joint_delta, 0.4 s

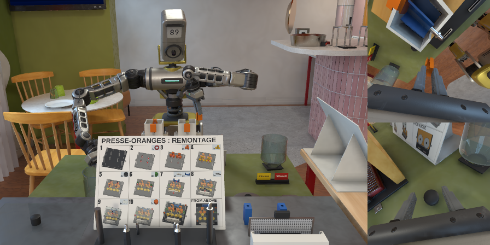R joints 62 64 -93 82 142 -34 -85, 499 -276 54, 39 66 -64, 87 -50 0, 60. L joints 96 35 -80 126 111 -111 30, 287 141 280, -12 23 -97, -89 -45 1, 14. Torso joints 351. Base. Camera 1909 116 762, -95 -3 -31, -3 100 -2

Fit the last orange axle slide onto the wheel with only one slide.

R501499499500499501502500 L641383399401512571244494 T501 B500500500
